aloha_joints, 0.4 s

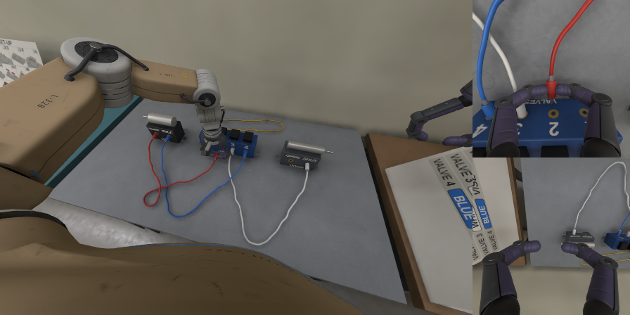R joints 148 30 -131 99 -76 45 58, 380 -298 329, 1 0 -100, 0 100 0, 30, tips 0 -24 130, 0 23 130. L joints 93 15 -115 78 -67 7 63, 438 190 32, 0 0 -100, 0 100 0, 7, tips 0 13 129, 0 -11 129. Torso joints 562. Base. Head 14 54. Camera 89 17 561, 56 15 -81, 25 -97 0
[1.616, 0.267, -2.000, 1.353, -1.164, 0.117, 1.105, 0.06, 0.000, 0.013, 0.129, 0.000, -0.011, 0.129, 2.577, 0.516, -2.280, 1.732, -1.333, 0.785, 1.006, 0.24, 0.000, -0.024, 0.130, 0.000, 0.023, 0.130, 0.562, 0.000, 0.000, 0.000, 0.251, 0.944]

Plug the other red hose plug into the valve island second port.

[1.616, 0.267, -2.000, 1.354, -1.164, 0.116, 1.106, 0.00, 0.000, -0.003, 0.118, 0.000, 0.013, 0.112, 2.577, 0.516, -2.280, 1.733, -1.333, 0.785, 1.006, 0.24, 0.000, -0.024, 0.130, 0.000, 0.023, 0.130, 0.562, 0.000, 0.000, 0.000, 0.250, 0.944]
